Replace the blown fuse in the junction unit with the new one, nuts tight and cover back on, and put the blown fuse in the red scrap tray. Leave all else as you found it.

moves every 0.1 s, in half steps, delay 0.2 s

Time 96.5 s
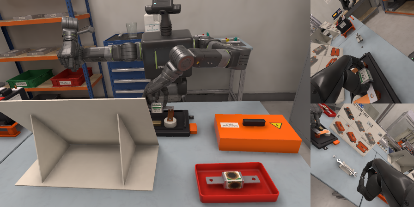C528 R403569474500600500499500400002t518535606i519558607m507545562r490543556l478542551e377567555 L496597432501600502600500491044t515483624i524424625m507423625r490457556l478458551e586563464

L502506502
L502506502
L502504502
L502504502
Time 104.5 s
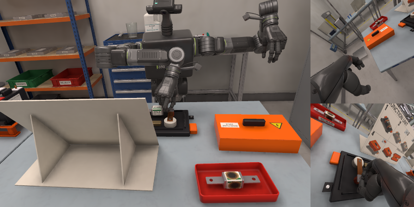C528 R509604431500600499449499414004t517533606i518559607m507545562r490543556l478542551e444552466 L624568474500600500501500600058t515490624i524417625m507417625r490459566l479461559e652569552

R516498499e520484500
R511498506t500500499e515474503
R486496523t500501499e492462510
R466496523i500500499e470462514
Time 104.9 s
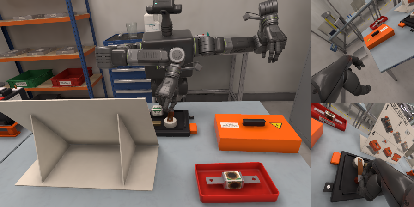C528 R510604431500600499449499414006t517532606i518560607m507545562r490543556l478542551e445552466 L624568474500600500501500600058t515490624i524417625m507417625r490459566l479461559e652569552

R463498499e474474511
R487496476i500497498e499486504
R518498466t500500501i499500500m500499503r500499502l500499501e527502495
R538498484i500501501m500499507r500497503l501497503e541504492
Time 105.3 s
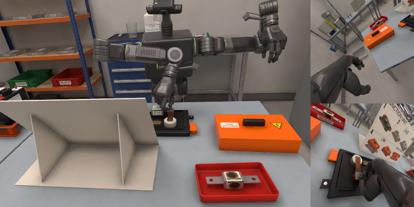C528 R507604433500600499449499414005t517533605i518560607m507545562r490543556l478542551e442545468 L624568474500600500501500600058t515490624i524417625m507417625r490459566l479461559e652569552

R538498507m500499505r500497503e533504493
R518498521t507501499m500500503r500499502l501499502e512494500
R482500530t504501499m500500502r500500502l500500502e478496504
R459498518t501500500m500500503r500500502e465496507
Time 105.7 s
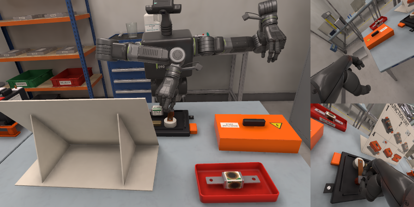C528 R511604430500600499449499414005t515532607i518561607m507544568r490541559l478539554e447545467 L624568475500600500501500600058t515490624i524417625m507417625r490459566l479461559e651570553

R455498499r500500502l500500502
R482496479t499500500r500500502
R518498468m500500502r500500502l501500502
R539500482r500500502
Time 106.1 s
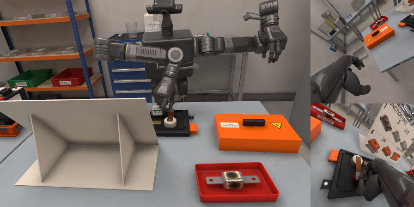C528 R507604432500600499449499414005t518532606i518561608m507544571r490540561l478539556e442544468 L624568474500600500501500600058t515490624i524417625m507417625r490459566l479461559e652569552

R540498504r500500502l500500502
R514498522t506502498l500500501
R478500533t502501499r500500501l500500501
R457498519i499501500m500500501r500500501
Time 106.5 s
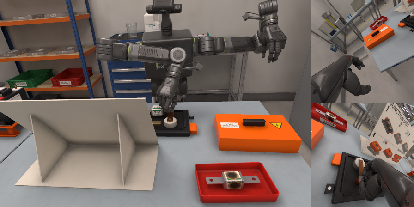C528 R512604430500600499449499414006t516532607i518561608m507544573r490540564l479539558e447545467 L624568475500600500501500600058t515490624i524417625m507417625r490459566l479461559e651569553

R457500498502500500500t499500500
R483496477i500498500
R518498466i500499500r500500501
R539500482
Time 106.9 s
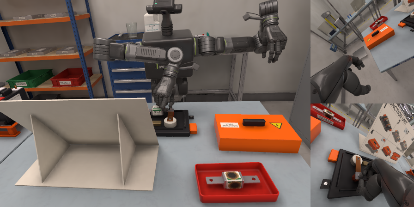C528 R507604433500600500449500414005t518533606i518562608m507544573r490540565l478539559e442544468 L624568474500600500501500600058t515490624i524417625m507417625r490459566l479461559e652569552

R540498506t504501500
R516498521t507502499
R480500533
R457498519t501500500l500500501
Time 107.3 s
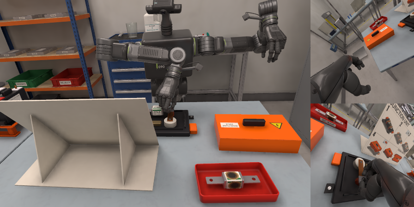C528 R512604430500600500449500414006t516532607i518562608m507544573r490540566l478539559e447545467 L624568475500600500501500600058t515490624i524417625m507417625r490459566l479461559e651569553

R456498496t499500500
R483498477
R518498468
R537500482
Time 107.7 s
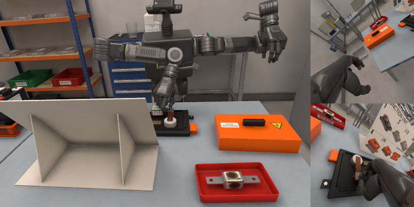C528 R507604433500600500449500414006t518532606i518562608m507544573r490540566l478539559e442545468 L624568474500600500501500600058t515490624i524417625m507417625r490459566l479461559e652569552

R538498507
R514498522t506503498
R480500534t502502499
R459498518m499500501
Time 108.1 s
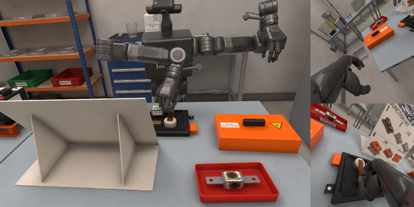C528 R511604430500600500449500414007t516531607i518562608m507544573r490540566l478539560e447545467 L624568475500600500501500600058t515490624i524417625m507417625r490459566l479461559e651569553

R456498496t499500500
R472498483
R489498484
hold
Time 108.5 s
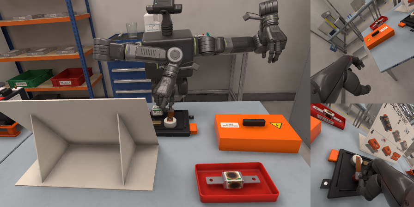C528 R507604433500600500449500414005t518533606i518562608m506543574r490540566l478539560e442545468 L624568474500600500501500600058t515490624i524417625m507417625r490459566l479461559e652569552

hold
hold
R518498490
R537498482
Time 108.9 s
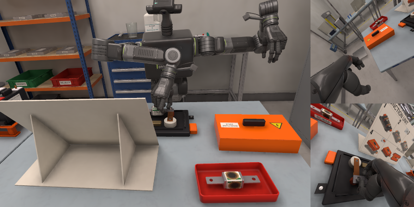C528 R505605430500600500449500414005t517532606i518562608m506543574r490540566l478539560e441545468 L624569474500600500501500600058t515490624i524417625m507417625r490459566l479461559e652569552

R544498497
R534498518t507501500
R500500529t507502499
R467500529t502501500
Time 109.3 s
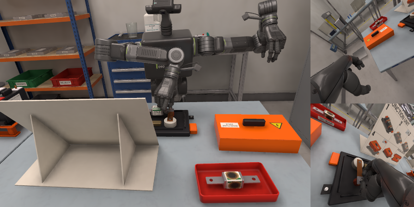C528 R510604430500600500449500414008t513530607i518562608m506543574r490540566l478539560e446545467 L624568475500600500501500600058t515490624i524417625m507417625r490459566l479461559e651569552

R453498507
R463498487t499500500
R500498469
R533498471
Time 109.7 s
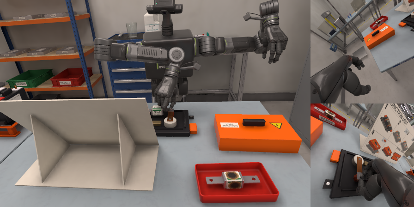C528 R508605433500600500449500414006t519532607i518562608m506544574r490540566l478539560e443545468 L624569474500600500501500600058t515490624i524417625m507417625r490459566l479461559e652569552

R542500496
R530498516t505503499
R496500529t503503499
R467498529
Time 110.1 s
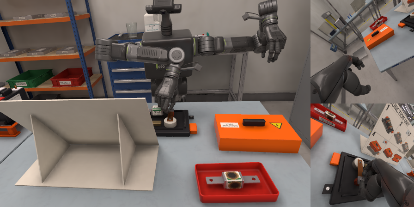C528 R511604429500600500449500414008t515530608i518562608m506544574r490540566l478539560e446545467 L624568475500600500501500600058t515490624i524417625m507417625r490459566l479461559e651569553

R454498507
R467498486t499500500
R502498469
R531500471
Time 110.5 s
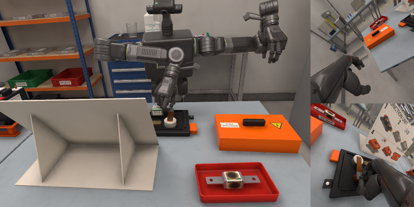C528 R508605433500600500449500414005t518533607i518562608m506544574r490540566l478539560e443545468 L624569474500600500501500600058t515490624i524417625m507417625r490459566l479461559e652569552

R542500496t502501500
R530498516
R498500529t505503498
R467498529t501501499
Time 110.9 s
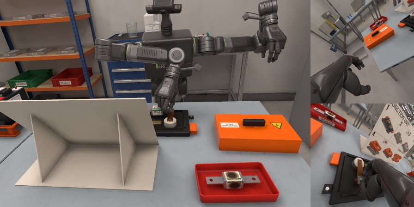C528 R511604430500600500449500414008t514530608i518562608m506544574r490540566l478539560e446545467 L624568475500600500501500600058t515490624i524417625m507417625r490459566l479461559e651569553

R454498507
R465498487
R500498469
R531500471
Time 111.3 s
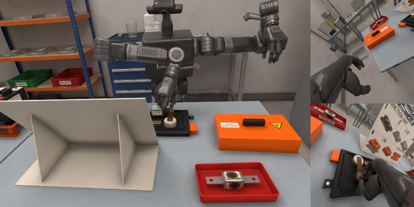C528 R508605433500600500449500414005t518533606i518563608m506544574r490540566l478539560e443545468 L624569474500600500501500600058t515490624i524417625m507417625r490459566l479461559e652569552

R542500496t501500500
R536500515t506500501
R510500529t511500501
R473500528
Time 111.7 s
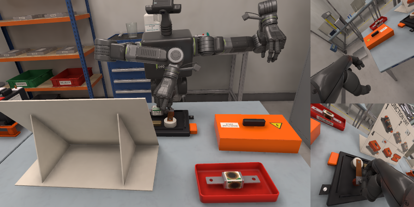C528 R509604430499600500449500414005t508533606i518562608m506544574r490540566l478539560e445545467 L624568475500600500501500600058t515490624i524417625m507417625r490459566l479461559e651569552

R457498509t501500500
R463498487
R498498470i500498500
R531500471i500499500
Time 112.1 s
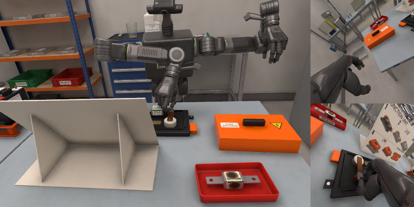C528 R508605433500600500449500414006t519532607i518563608m506544574r490540566l478539560e443545467 L625569474499600500501500600058t515490624i524417625m507417625r490459566l479461559e652569552

R542500494t501502499
R532498516t506502499
R498500529
R467498531t501501500
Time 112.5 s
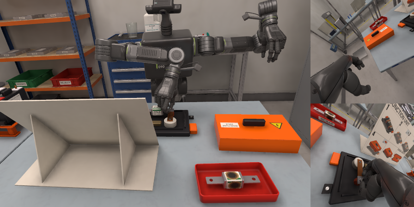C528 R509604430500600500449500414008t512530608i518562608m506544574r490540566l478539560e446546467 L624568475500600500501500600058t515490624i524417625m507417625r490459566l479461559e651569553

R451500510
R458500492t499500500
R478498482
hold
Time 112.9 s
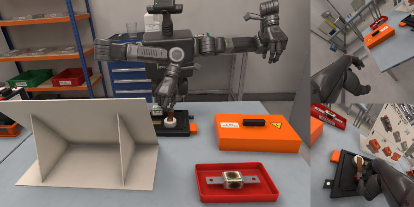C528 R508605433500600500449500414006t518533607i518562608m506544574r490540566l478539560e443545467 L624569474500600500501500600058t515490624i524417625m507417625r490459566l479461559e652569552

hold
R500498500
hold
R509498494
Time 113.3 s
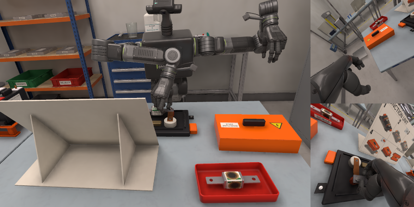C528 R505605431500600500449500414005t517532606i518562608m506544574r490540566l478539560e441545468 L624569474500600500501500600058t515490624i524417625m507417625r490459566l479461559e652569553

R527498484
R541498490t501500500
R543498510t506501500
R526500525t511501500
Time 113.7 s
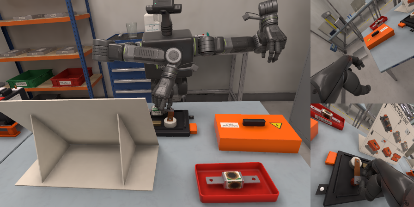C528 R507604429500600500449500414006t512531606i518562608m506544574r490540566l478539560e443546467 L624568475500600500501500600058t515490624i524417625m507417625r490459566l479461559e652569552

R488502531t509502499
R461500520t501500500
R457500498
R481500477t498500500i500497499
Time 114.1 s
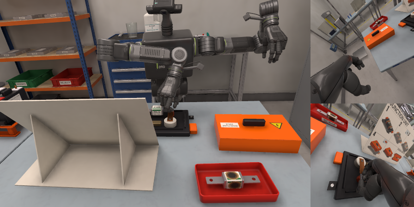C528 R512604432500600499449499414007t519532606i518565609m506544574r490540566l478539560e446545467 L625569474499600500501500600058t515490624i524417625m507417625r490459566l479461559e652569553

R516498466t499500500
R539498482
R540498506i500500501
R521500522i500500501
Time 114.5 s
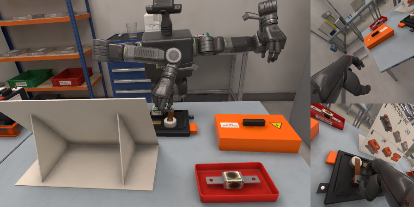C528 R507605430500600500449500414007t513531607i518562608m506544574r490540566l478539560e443546467 L624568475500600500501500600058t515490624i524417625m507417625r490459566l479461559e652569552

R482500532t504501499i500499500
R457500521t501500500i500500499
R451500499
R479498478t499500500i500497499
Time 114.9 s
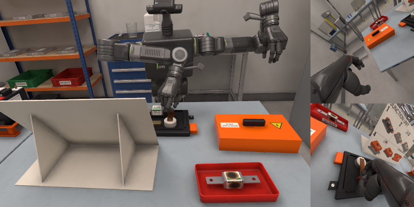C528 R512604432500600499449499414007t518532606i518564609m506544574r490540566l478539560e446545467 L625569474499600500500500600058t515490624i524417625m507417625r490459566l479461559e652569553

R518498466
R542500484i500499500
R542500508t505501500
R524500526t511500500
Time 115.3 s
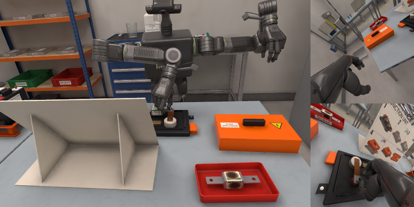C528 R507604430500600500449500414006t513532606i518562607m506544574r490540566l478539560e443546467 L624568475500600500501500600058t515490624i524417625m507417625r490459566l479461559e652569552

R488500531t509501499
R461498520t502500500i500499500
R453500499t499500500
R478498480i500497500
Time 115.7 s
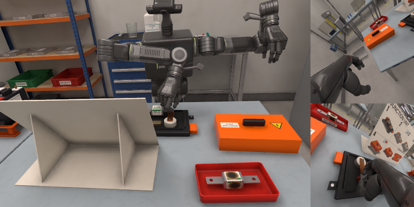C528 R512604432500600499450499414007t519532606i518565609m506544574r490540566l478539560e446545467 L625569474499600500500500600058t515490624i524417625m507417625r490459566l479461559e652569553

R516498466
R539500482t499500500
R542500504
R518500521t507503499
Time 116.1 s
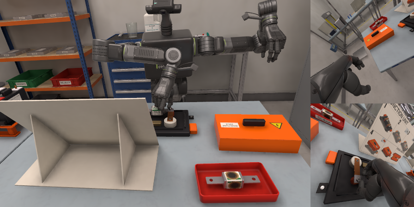C528 R507604430500600500449500414007t514530607i518562608m506544574r490540566l478539560e443546467 L624568475500600500501500600058t515490624i524417625m507417625r490459566l479461559e652569552

R480500533t503501500
R457498521t501500500
R453500501
R482498479
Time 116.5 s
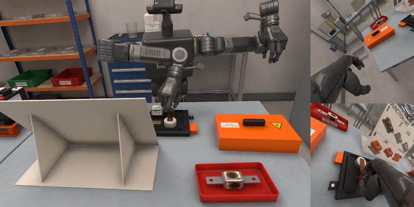C528 R512604432500600499449499414006t518532606i518564609m506544574r490540566l478539560e446545467 L625569474499600500501500600058t515490624i524417625m507417625r490459566l479461559e652569553

R518498466
R531500480
R518500500
R502500510t508502499
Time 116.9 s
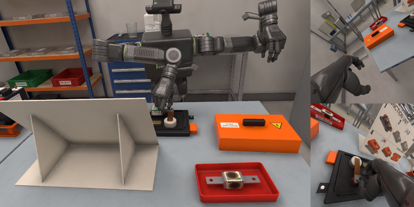C528 R507604430500600500449500414007t514531607i518562608m506544574r490540566l478539560e443546467 L624568475500600500501500600058t515490624i524417625m507417625r490459566l479461559e652569552

Rt507502498
R495498505
hold
Rt500502499i500501500
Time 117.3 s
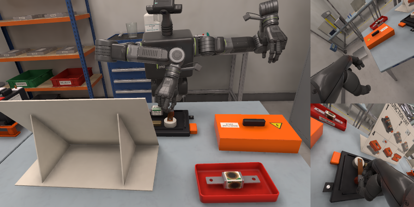C528 R510605431500600500449500414006t519532607i518561608m506544574r490540566l478539560e445546467 L625569474499600500501500600058t515490624i524417625m507417625r490459566l479461559e652569553

Rt499501500
Rt498501500
R494496501t498497501i499503500
R482478504500498500500t498494501i499504500
R465460507500496500500t498494501i499504500
